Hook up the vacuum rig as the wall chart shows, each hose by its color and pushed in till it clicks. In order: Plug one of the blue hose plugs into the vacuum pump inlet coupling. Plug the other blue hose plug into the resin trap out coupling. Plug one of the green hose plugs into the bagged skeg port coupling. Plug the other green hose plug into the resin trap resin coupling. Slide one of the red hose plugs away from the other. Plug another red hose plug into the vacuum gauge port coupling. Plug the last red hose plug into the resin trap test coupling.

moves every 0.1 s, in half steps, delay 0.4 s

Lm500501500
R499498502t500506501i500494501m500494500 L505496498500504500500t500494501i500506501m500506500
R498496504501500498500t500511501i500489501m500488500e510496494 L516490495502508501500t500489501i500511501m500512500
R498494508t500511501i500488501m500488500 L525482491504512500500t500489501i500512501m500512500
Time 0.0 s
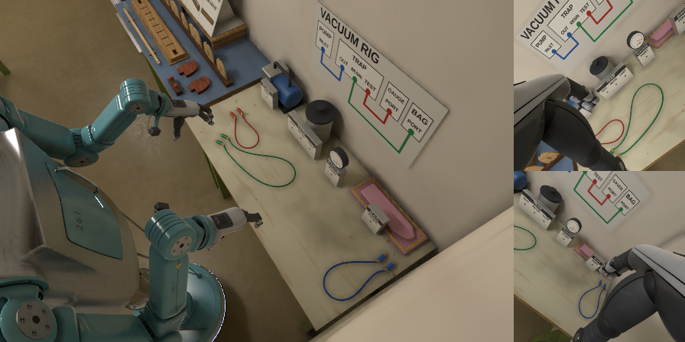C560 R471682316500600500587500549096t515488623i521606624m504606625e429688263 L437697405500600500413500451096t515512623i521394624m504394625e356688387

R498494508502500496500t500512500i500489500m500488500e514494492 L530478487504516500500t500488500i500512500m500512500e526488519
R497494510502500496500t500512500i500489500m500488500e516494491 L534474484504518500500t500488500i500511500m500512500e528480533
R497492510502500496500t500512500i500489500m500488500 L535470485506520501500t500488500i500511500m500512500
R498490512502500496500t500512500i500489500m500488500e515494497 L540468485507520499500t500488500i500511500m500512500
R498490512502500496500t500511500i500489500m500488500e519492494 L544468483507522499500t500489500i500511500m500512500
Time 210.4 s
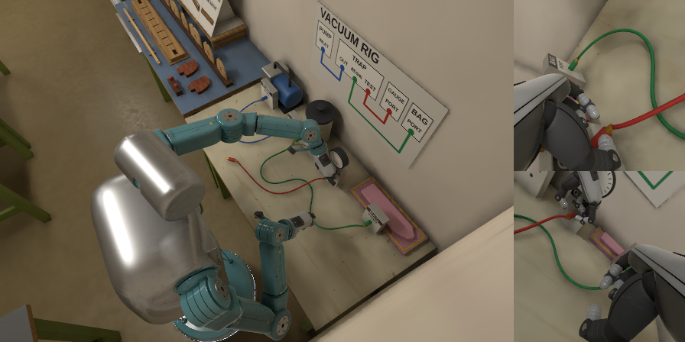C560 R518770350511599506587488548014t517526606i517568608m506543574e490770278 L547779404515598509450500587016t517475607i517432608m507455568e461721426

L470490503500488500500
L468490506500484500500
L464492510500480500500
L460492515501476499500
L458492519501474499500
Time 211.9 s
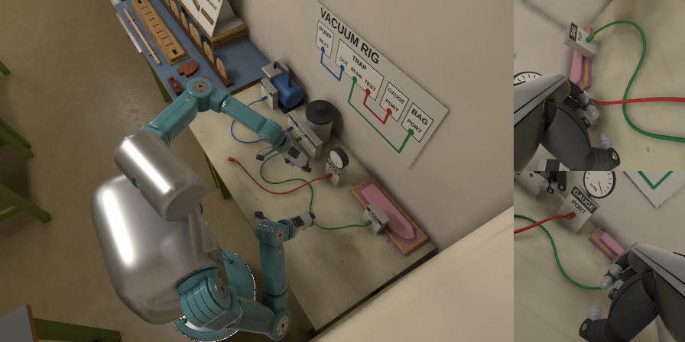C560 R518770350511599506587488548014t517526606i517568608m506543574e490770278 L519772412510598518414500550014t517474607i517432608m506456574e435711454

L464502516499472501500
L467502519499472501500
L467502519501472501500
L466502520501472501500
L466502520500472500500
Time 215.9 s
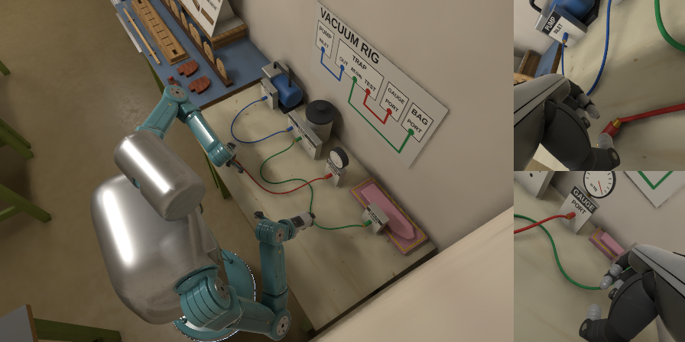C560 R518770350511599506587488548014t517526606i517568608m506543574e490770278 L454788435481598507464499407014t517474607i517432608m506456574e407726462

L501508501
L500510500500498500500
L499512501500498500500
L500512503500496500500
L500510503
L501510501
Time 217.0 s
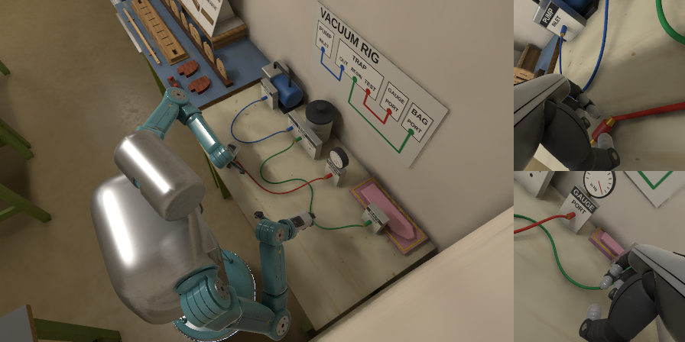C560 R518770350511599506587488548014t517526606i517568608m506543574e490770278 L454792435481598506467500405014t517474607i517432608m506456574e407728461

hold
L500502500
L500502500
L499502499
L500502500
L500502500
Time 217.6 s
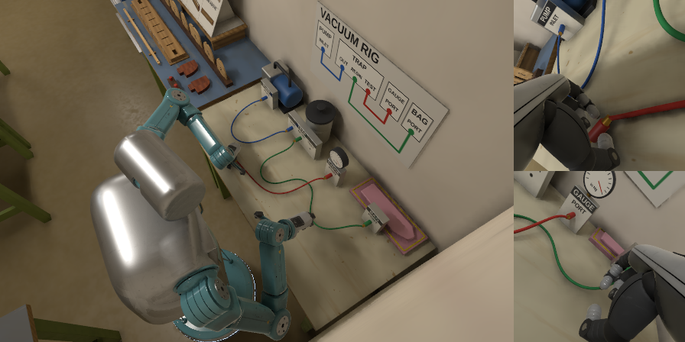C560 R518770350511599506587488548014t517526606i517568608m506543574e490770278 L454793436481598506467500405014t517474607i517432608m506456574e407728461

L500502500
L500502500
L500502500
L501502499
L501502499
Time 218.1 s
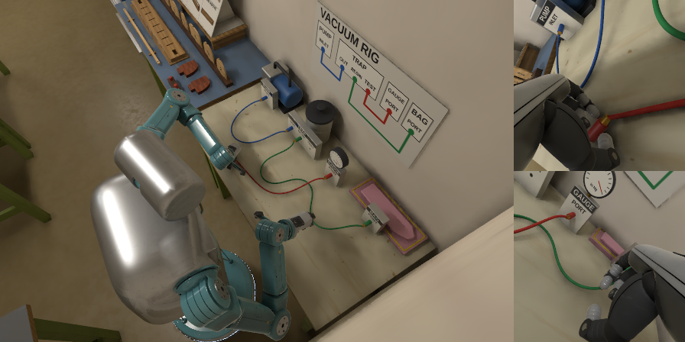C560 R518770350511599506587488548014t517526606i517568608m506543574e490770278 L454794435481598506467500406014t517474607i517432608m506456574e407729461

L500502500e507496501
L500504500
hold
R500500500 L500500500
hold
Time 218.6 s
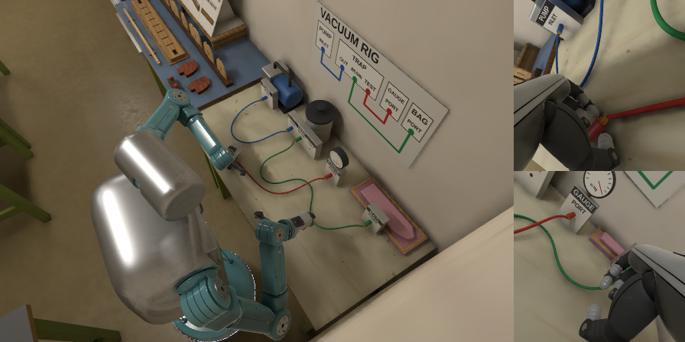C560 R518770350511599506587488548014t517526606i517568608m506543574e490770278 L454794435481598506467500405014t517474607i517432608m506456574e407729461

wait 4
Lt500496500i500504500
Lt500495500i500505500
Li501505500
Li501505500
Lt500498500i500505500
Li500505500
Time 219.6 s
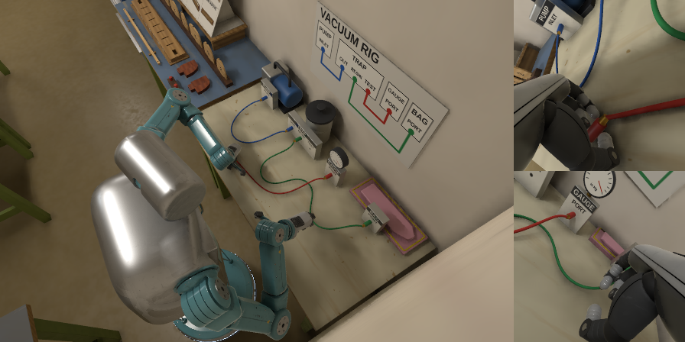C560 R518770350511599506587488548014t517526606i517568608m506543574e490770278 L454794435481598506467500406012t517472607i517434608m506456574e408728461

Lt500497500i500502500
Lt500500499i500501499
Lt501499498i501503498m501500497
hold
L500502500t501497499i501504499m500500497
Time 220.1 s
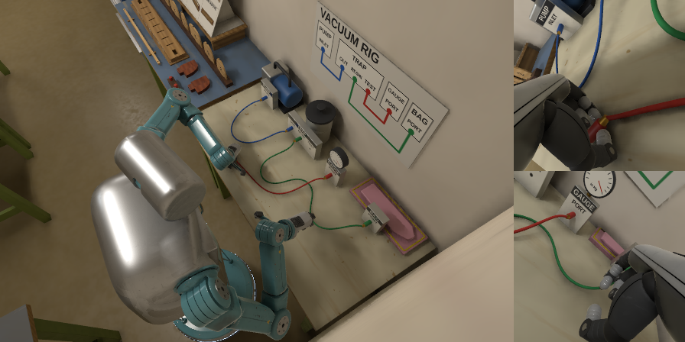C560 R518770350511599506587488548014t517526606i517568608m506543574e490770278 L454794435481598506467500405005t517468607i518440608m506457574e408728461

Lt500498500i500502500m500500497
Lm500500497
Lt500498499m500500497
Li500503499m500500497
hold
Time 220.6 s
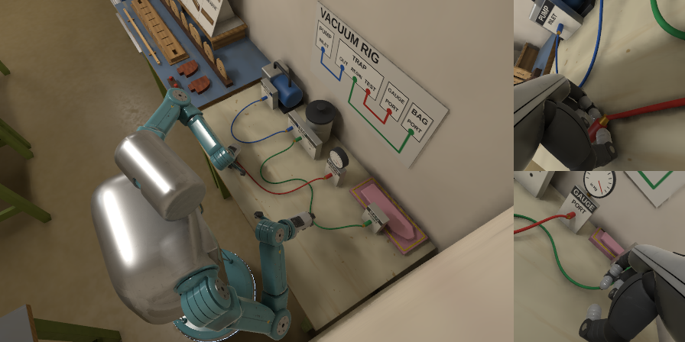C560 R518770350511599506587488548014t517526606i517568608m506543574e490770278 L454794435481598506467500405004t518468606i519441607m506457571e408728461

Lm500499498
Lm500499498
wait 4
L500500500
L500494500
L500490500
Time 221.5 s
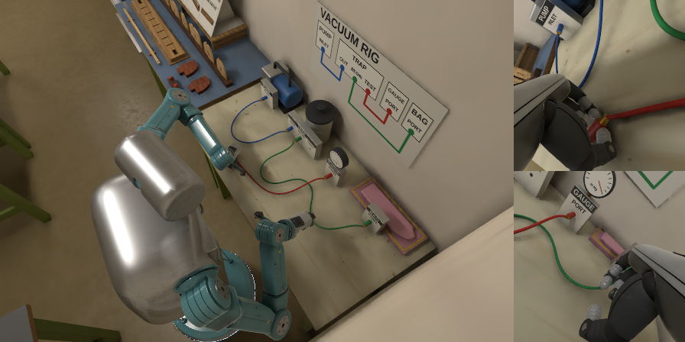C560 R518770350511599506587488548014t517526606i517568608m506543574e490770278 L454794435481598506467500406004t518467606i518441607m506455565e408728461

L499486501
L500482500t499500499i500502499m500500501
L500480500m500500502
L500482500
L500484500m500501502
L501490499501500501500
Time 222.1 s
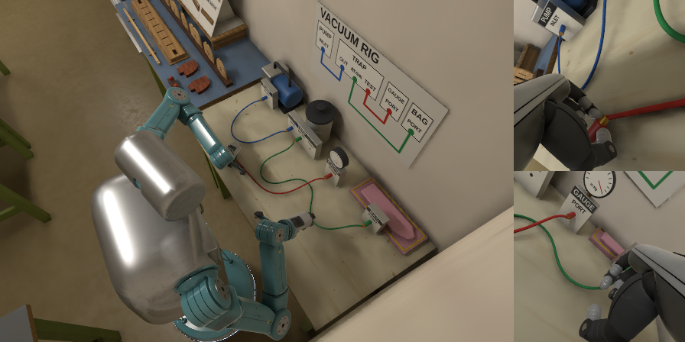C560 R518770350511599506587488548014t517526606i517568608m506543574e490770278 L454792435481598506467500406004t518467606i518441608m506455565e408728461

hold
L501500501
hold
hold
L507496498500504500500t500498499i500503499
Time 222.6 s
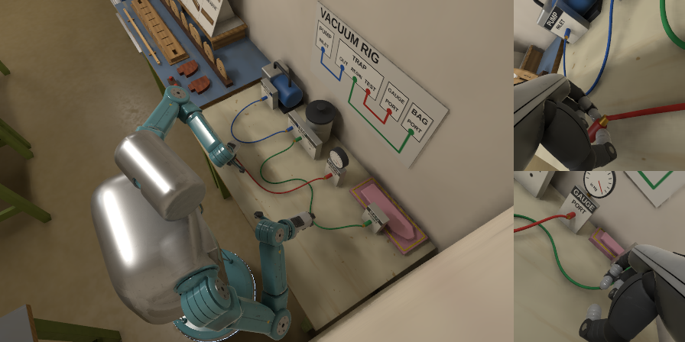C560 R518770350511599506587488548014t517526606i517568608m506543574e490770278 L454788435480598507467500406004t517468606i518441608m507456567e408726462

L513492495500510500500
L517490494500512500500m500499499
L517490494500514500500
L517488494499514499500i501504498
L517486494499516499500
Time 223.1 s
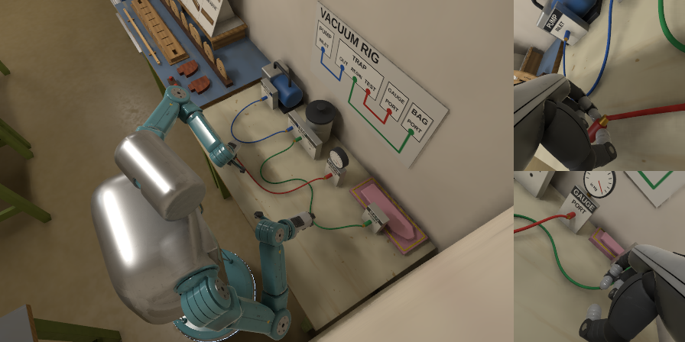C560 R518770350511599506587488548014t517526606i517568608m506543574e490770278 L455788435480598507465500406004t517468606i518441608m507457567e408726462

L520486493500516500500
L521486492500518500500
L521486492500518500500
L521486492500520500500
L522486493500520500500e507484501
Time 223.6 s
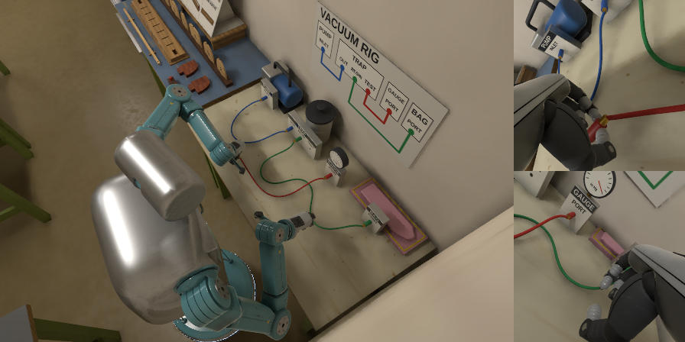C560 R518770350511599506587488548014t517526606i517568608m506543574e490770278 L460784434482598510453500412004t517467606i518441608m507456566e410725462

L522486493500522500500
L522486493499522499500
L522488493499522499500
L522486493500522500500
L522486493500524500500
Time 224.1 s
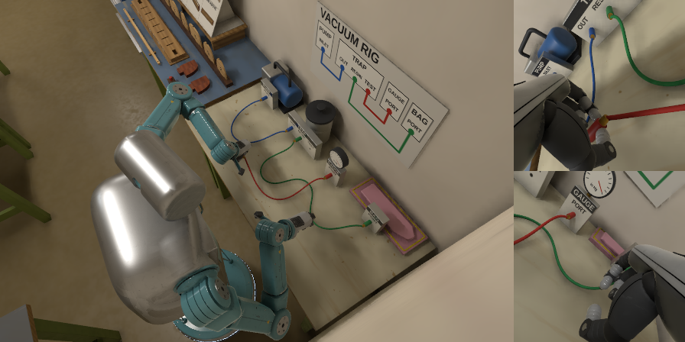C560 R518770350511599506587488548014t517526606i517568608m506543574e490770278 L466781432484598513438500421004t517467606i519441608m507456566e412722462

L522484493500526500500
L521484495500526500500
L521484495500526500500
L521486495499524499500
L521488495499526499500
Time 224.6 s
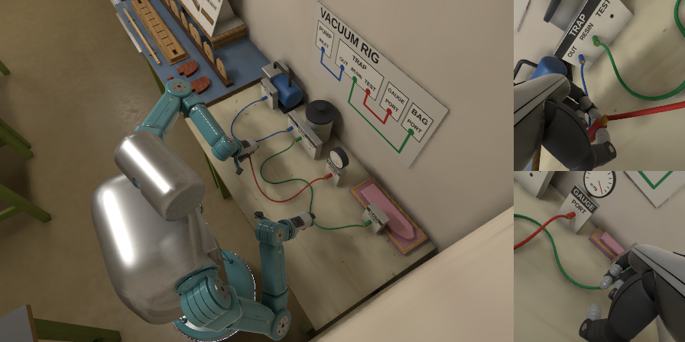C560 R518770350511599506587488548014t517526606i517568608m506543574e490770278 L472777430487598516423500436004t517467606i519441608m507456566e412719462

L521488495500526500500
L521488495500528500500e496482504
L520490496500528500500
L520494496500528500500
L522496496499528499500
